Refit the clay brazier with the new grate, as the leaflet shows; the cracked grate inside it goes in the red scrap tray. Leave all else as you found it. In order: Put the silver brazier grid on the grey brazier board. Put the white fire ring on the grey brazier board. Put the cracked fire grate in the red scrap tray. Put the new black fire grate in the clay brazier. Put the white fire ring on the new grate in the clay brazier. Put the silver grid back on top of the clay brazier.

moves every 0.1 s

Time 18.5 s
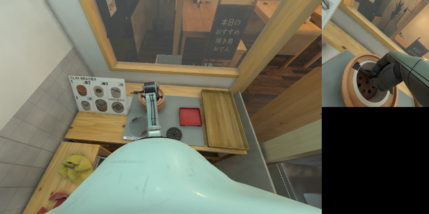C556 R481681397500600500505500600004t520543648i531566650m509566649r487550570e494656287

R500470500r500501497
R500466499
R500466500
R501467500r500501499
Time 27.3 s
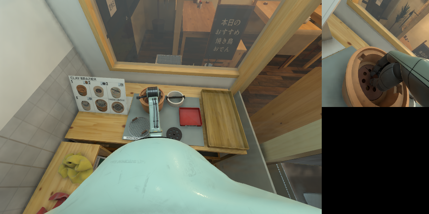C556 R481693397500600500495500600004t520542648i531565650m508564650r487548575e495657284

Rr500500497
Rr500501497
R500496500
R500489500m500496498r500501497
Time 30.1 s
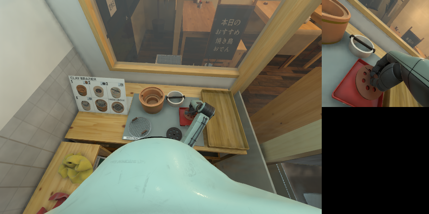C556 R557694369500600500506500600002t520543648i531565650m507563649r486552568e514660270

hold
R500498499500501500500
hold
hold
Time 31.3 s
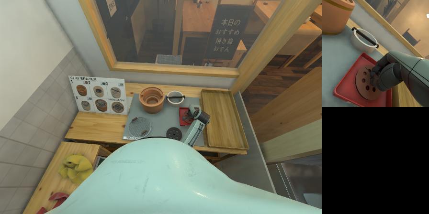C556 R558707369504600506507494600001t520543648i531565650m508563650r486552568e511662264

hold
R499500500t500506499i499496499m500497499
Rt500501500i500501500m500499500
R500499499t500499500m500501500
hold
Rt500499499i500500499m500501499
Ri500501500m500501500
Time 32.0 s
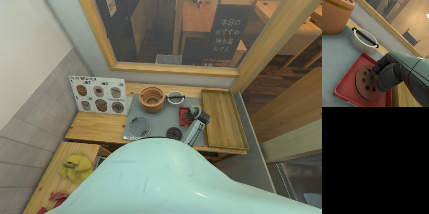C556 R558707369504600506507494600006t520541648i531567650m508564650r486552568e510662264

Rt500495500i500505500m500506500r500500501
Rt500492501i500512500m500514500r500498505
Rt500489501i499514500m500520500r500499506
Rt500491500m500513500r500499506
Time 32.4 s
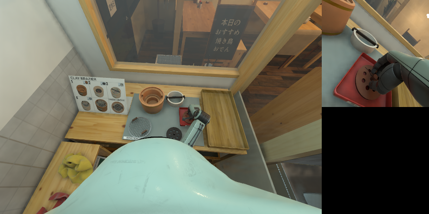C556 R558706369504600506507494600030t520531649i531580650m508581650r486551573e511662264

Rt500495500i500505500m500505500r500499506
Rt500499500r500498505
R500493500t500501500r500498504
R499482500
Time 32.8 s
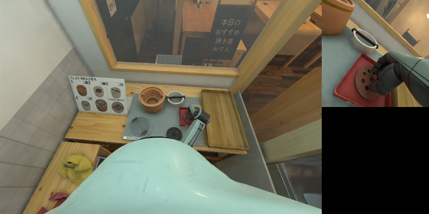C556 R557704369504600506507494600035t520529649i531583650m508583650r487548579e511662264

R498470498500499500500
R495461494500498500500
R488468487499494500500
R479484478498488501500
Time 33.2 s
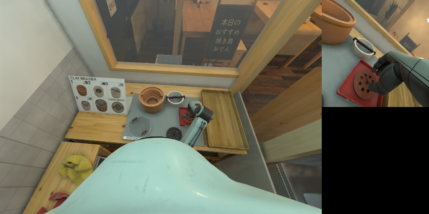C556 R553691364504600506500494600034t520530649i531583650m508583650r487548580e510662264

R474496472498484501500
R473501471498483501500
R473503471497483501500
R473504471497483501500
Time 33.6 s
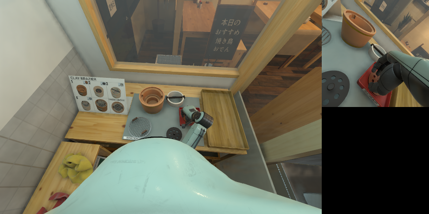C556 R542691351502600504475497597034t520530649i531583650m508583650r487548580e506663257

R473504471498483501500
R473503472498483501500
R473504472497483501500
R473507471497483501500
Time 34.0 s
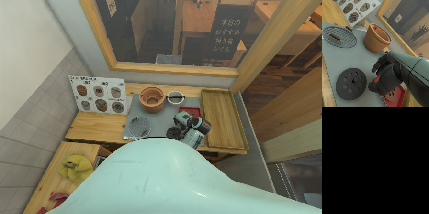C556 R530692339502600502451499587034t520530649i531583650m508583650r487548580e501664250

R477511476498486501500
R483515482498491501500
R489514489498495501500
R496510496
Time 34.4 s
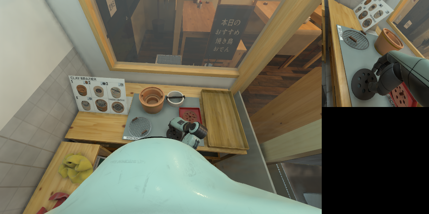C556 R524697332501600500441500581034t520530649i531583650m508583650r487548580e497664244

R499506499
hold
hold
R500501500
R500509501
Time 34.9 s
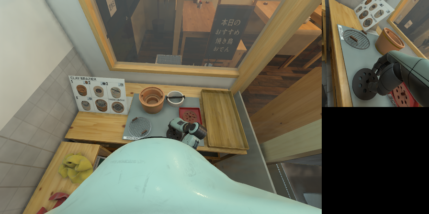C556 R524699332500600500441501581034t520530649i531583650m508583650r487548580e497664244

R499517501t500504500i500498500m500498500r500500499
R499518501t500501500i500499500m500499500r500500501
R500515500t500501500r500500501
R500511500t500506499i499497499m500497499r500500499
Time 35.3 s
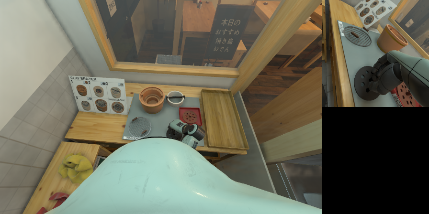C556 R524706332500600499441501581031t520531649i531582650m508582650r487548580e496664243

R500506500t500501500i499500500m501500500r500501500
Rt500504499i500498500m500498500r500500499
Rt500497501i501501501m500500501r500500501
Rt500501500m500499500
Rt500498501i500499500
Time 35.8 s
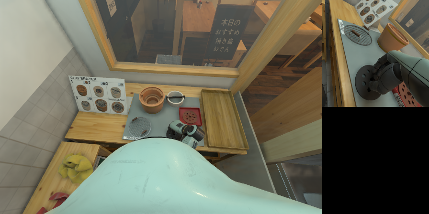C556 R524708332500600500441501581027t520534648i531581650m508580650r487548580e495664242

Rt500501500i500498500m500498500
Rt500504500i500494500m500495500
Rt500505500
Rt500504500i500494500m500495500
Rt500504500i500494500m500495500
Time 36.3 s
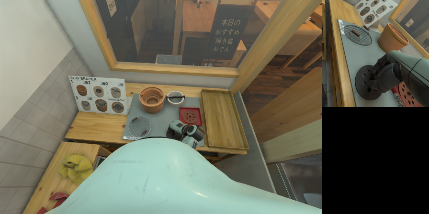C556 R524708332500600500441501581018t520538649i531574650m508575650r487548580e495664242

Rt500504500i500494500m500495500
Rt500504500i500494500m500495500
Rt500499500i500494500m500495500
Ri500494500m500495500
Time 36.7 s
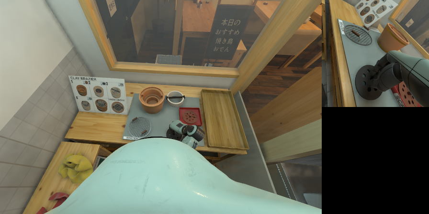C556 R524708332500600500441501581009t520540649i531567651m508568650r487548580e495664242

Ri500495500m500495500
Rt500502500i499498499m500499500
Rt500507499i499497499m500499499r500500499
Rt501510497i499495498m500498498r500500496
Rt501511497i499494498m499497498
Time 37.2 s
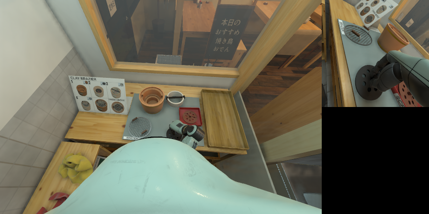C556 R524708332500600500441501581005t520541649i531564651m508565649r487548578e495664242

Rm499496498r500500496
Rt500510497i498493497m500495498r500500497
Rt501511497r500500497
Rt501512497r500500497
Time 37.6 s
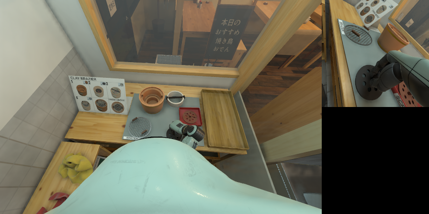C556 R524708332500600500441500581002t520541648i531562650m508563649r487548574e495664242

Rt500510497i498495498m500498499r500501497
Rr500501497
Rr500501497
R499493502i499494498r500501497
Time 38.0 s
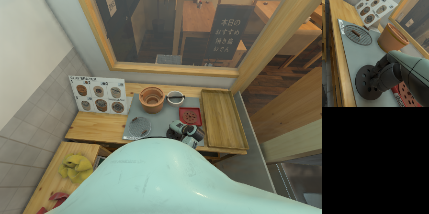C556 R524708332500600500441500581003t520542648i531563650m508564649r487550570e495664242

R498481503
R494469510500503500500t501511497i498493497m499496498r500502499
R487459521500508500500t501512497i498492497m499495498
R481456529500512500500t502513496m499494497
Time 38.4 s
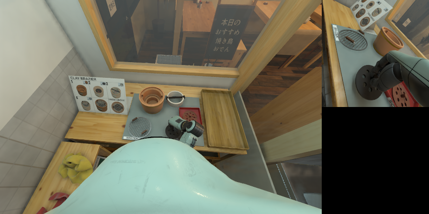C556 R521696337501600500446501584002t519542648i531563650m508564649r487552568e497664245

R479459532501514501500i498492497
R478461533501514501500
R478461533501515500500
R478462534501515500500
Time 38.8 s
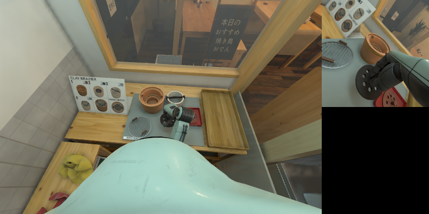C556 R511679351501600500466501594001t519543648i531563650m508564649r487552568e501664254

R477464536501515501500
R475472539501515501500
R473482542501515501500
R471490544501514500500
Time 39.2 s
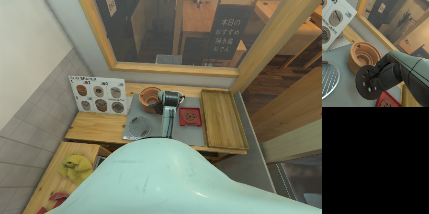C556 R500667369500600500488500599001t519543648i531563650m508564649r487552568e501661270

R470495545501514500500
R470499546501515500500
R471500546501515500500
R475505539501511500500
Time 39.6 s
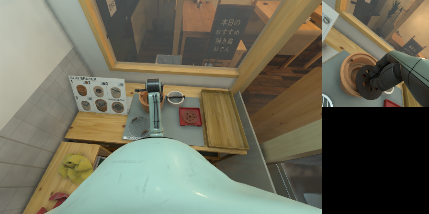C556 R486667389500600499511501599001t519543648i531563650m508564649r487552568e495656286

R482514529501507500500
R490517516
R497512505
R501506500
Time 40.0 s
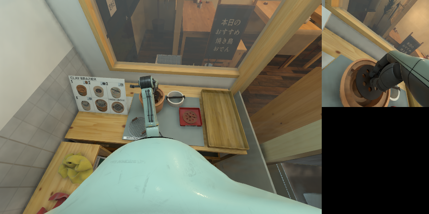C556 R480673397500600500517500598001t519543648i531563650m508564649r487552568e492654291

hold
hold
hold
hold
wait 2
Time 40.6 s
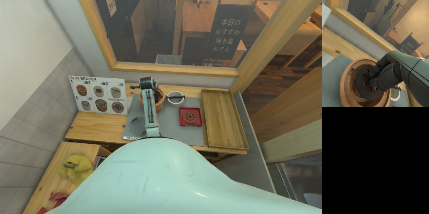C556 R481674397500600500517500599001t519543648i531563650m508564649r487552568e492654290

hold
hold
R501497499
hold
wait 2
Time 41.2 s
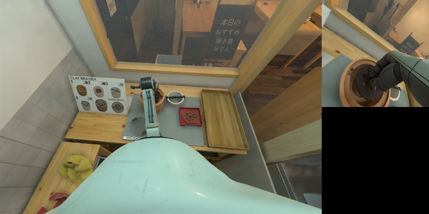C556 R481674397500600500517500599001t519543648i531563650m508564649r487552568e492654290

R499505499501501499500
R500513498502501498500
R500519498502500498500
R499522499503499498500
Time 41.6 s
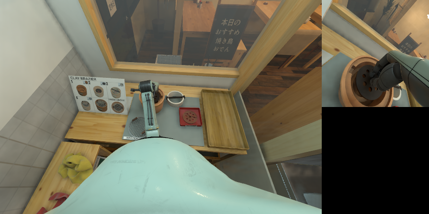C556 R481679397502600502518497598001t519543648i531563650m508564649r487552568e492656287

R499522499
R499518499501500499500
R500512499
R500508499
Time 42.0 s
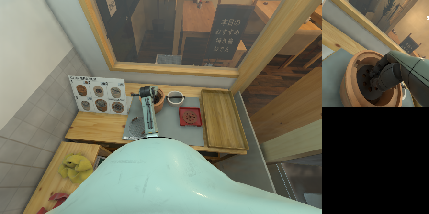C556 R481688397504600504517496598001t519543648i531563650m508564649r487552568e492657283

R500506499
R500505500
R500504500
R500503499
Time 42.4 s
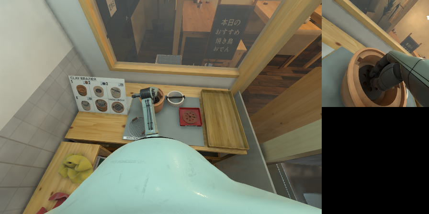C556 R481691397504600504517495598001t519543648i531563650m508564649r487552568e493657282

R500502499
R500501500
R500500500
hold
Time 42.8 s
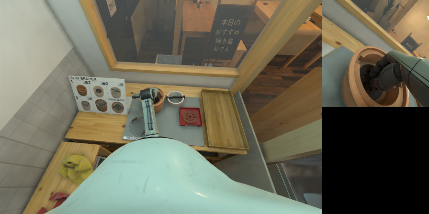C556 R481693397504600504517495598001t519543648i531562650m508564649r487552568e493658282

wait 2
R500500500i498493497
R500499500t501507498i499499499m500500499r500499502
Rt501496500i500510501m501510501r500499506
Rt500489500i500512500m501515500r500496509
Rt500487501i501515500r500497508
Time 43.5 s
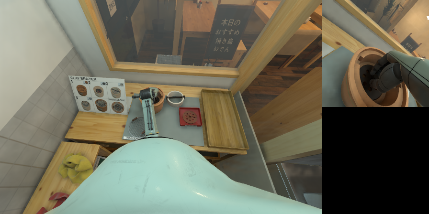C556 R481692397504600504517495598018t519537648i531572650m508576649r487549576e493658282

R500500499t500491501i499511500m500508501r500499506
Rt500497500i499506500m500503501
hold
R500501500
hold
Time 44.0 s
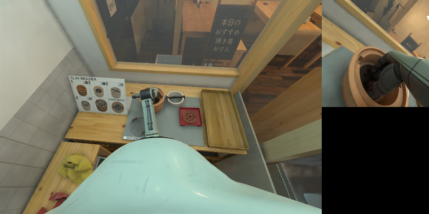C556 R481693397504600504517495598030t519532648i531581650m508581650r487549580e493658282

hold
hold
R500488500
R500475500
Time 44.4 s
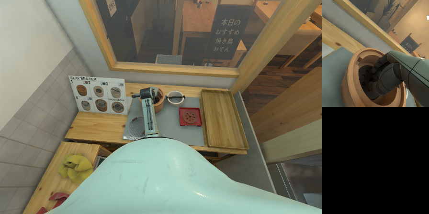C556 R481689397504600504517495598030t519532648i531581650m508581650r487549580e493657282

R502462500
R506457502500499500500
R521464506499497500500
R537477511498495501500
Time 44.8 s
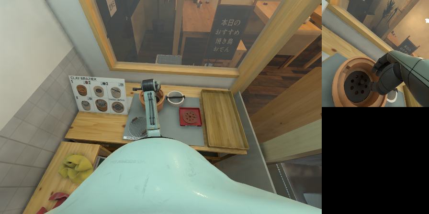C556 R487673399504600504514495599030t519531648i531581650m508581650r487549580e494655288

R546489514498494501500
R549497514499494501500
R549500514499494501500
R549501513499494501500
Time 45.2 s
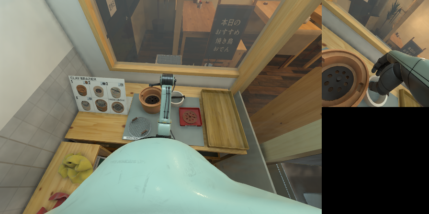C556 R508672405502600502504498600030t519531648i531581650m508581650r487549580e502652295

R547507513499494501500
R544516513499495501500
R536528511500495500500
R526537507500494500500
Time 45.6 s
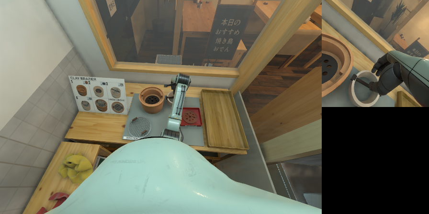C556 R524679410500600500497500600030t519531648i531581650m508581650r487549580e511648300

R516536504500496500500
R509529502
R503519501
R500510500
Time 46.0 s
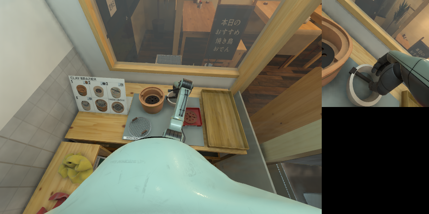C556 R530692411500600500493500600030t519531648i531581650m508581650r487549580e514648300

R499504500
hold
hold
hold
R500509500500499500500t500503500i500497500m500496500
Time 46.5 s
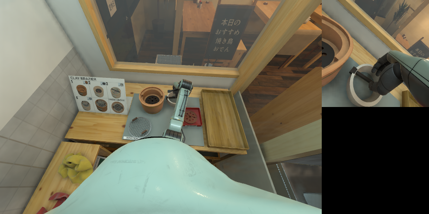C556 R529693411500600500493500600030t519531648i531581650m508581650r487549580e514648300

R500517500t500501500i500499500m500499500
R500518500500499500500t500505499i500497499m500497499r500500499
R500515501t500501500i500498500m500498500r500499500
R500510500i500499500m500499500r500499500
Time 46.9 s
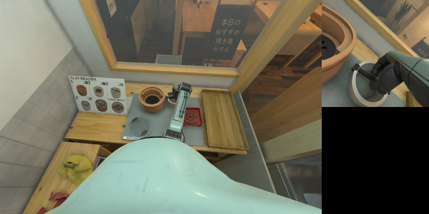C556 R529700412500600500492500600023t520535648i531578649m508577650r487548579e514648299

R500505500t501505499i500498500m500497499r500500498
Rt500501501i500499500m500499500r500501500
R500500500t500501500m500499500
Rt500505499i500497499m499497499r500500498
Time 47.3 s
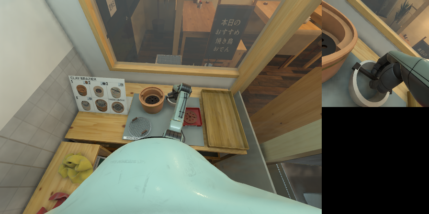C556 R529701412500600500492500600021t520536648i531577650m508576650r487549579e514648299

Rt500499500i500500501m500501500r500500501
Rt500499501i500500501m500499501
Rt500501501i500497500m500497501
Ri500494499m500495500
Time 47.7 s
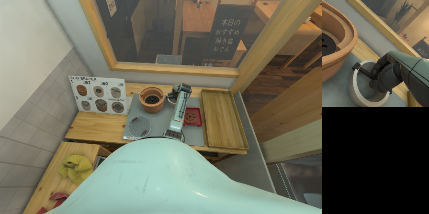C556 R529701412500600500492500600018t520537649i531575650m508574650r487549580e514648299

Rt500505500i500494500m500494500
Rt500505500i500496500m500495500
Ri500495500m500495500
Rt500499500i500495500m500499500
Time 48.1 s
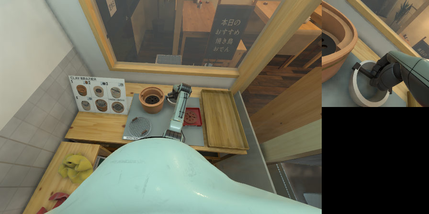C556 R529701412500600500492500600008t520542649i531569650m508568650r487549580e514648299

Rt500502499i500499500m500498499
Rt501512496i499496498m500494497r500500498
Rt502522493i498492496m499490495r500500496
Rt503528490i497488495m499487494
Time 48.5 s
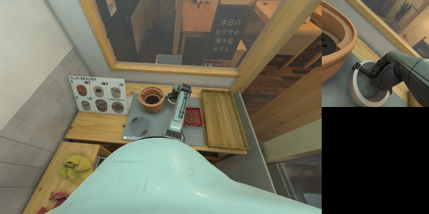C556 R529701412500600500492500600005t520543648i531567650m508567650r487549577e514648299

Rt503526490r500500496
Rr500500497
Rm498487493r500500497
Rr500501497
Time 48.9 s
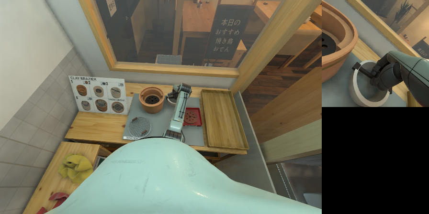C556 R529701412500600500491500600004t520544648i530567650m508567650r487549573e514648299

hold
Rr500501497
hold
R500499501r500501497
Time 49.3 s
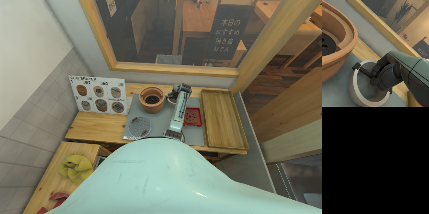C556 R529701412500600500491500600004t520544648i530567650m508567650r487550570e514648299

hold
hold
R500488500
R500476500
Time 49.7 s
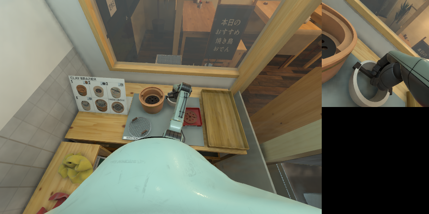C556 R529698411500600500492500600004t520544648i530568650m508567650r487551568e513648299

R500462501501501500500
R500451500
R499446499501502500500
R498447498502502500500
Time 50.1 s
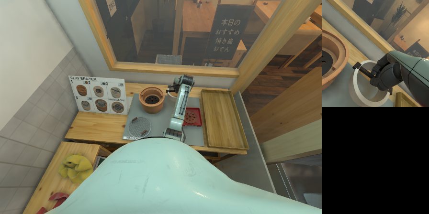C556 R529678411500600502494498600004t520544648i530568650m508567650r487551568e514647301

R494449498502502500500
R488452496502502500500
R474464491501502501500
R460479487501502501500t502525490r500501499
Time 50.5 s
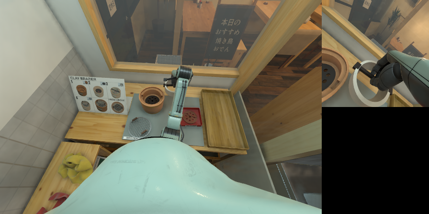C556 R521661409500600506497494600004t520544648i530568650m508567650r487551568e512647302

R453490485502503500500
R452496484502503500500
R452499484502502500500
R452499484502502500500
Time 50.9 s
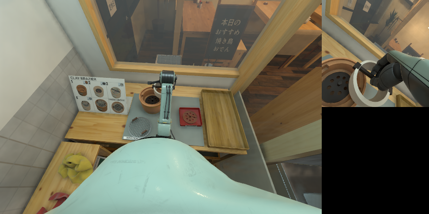C556 R500660402500600509501491600004t520544648i530568650m508567650r487552567e502652295

R452499484502502500500
R455501485
R465506489501501500500
R478511492
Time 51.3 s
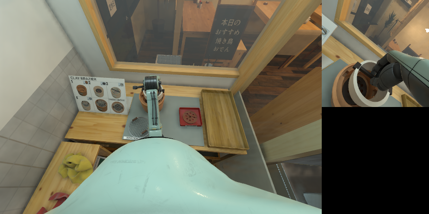C556 R483662396501599512504488599004t520544648i530568650m508567650r487552567e495655288

R490510496500500501500
R498506499
R500502500
hold
